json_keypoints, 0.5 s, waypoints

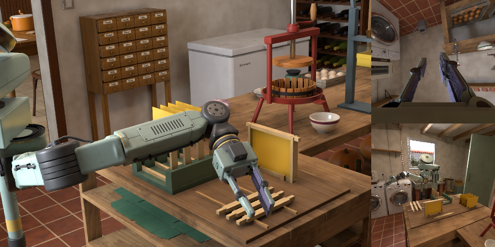R 834 -288 1062, 38 -76 -52, 91 39 9, 30. Base. Camera 782 -1308 1583, -8 95 -31, 100 7 -5
{"arm": {"points": [788.1, -196.7, 1125.3, 810.7, -298.0, 1060.0, 856.7, -278.2, 1064.5]}, "base": [0.0, 0.0, 0.000]}

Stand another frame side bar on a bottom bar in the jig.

{"arm": {"points": [713.0, -117.6, 1076.4, 719.5, -185.5, 974.8, 765.0, -182.8, 986.9]}, "base": [-0.2, 0.2, 0.000]}
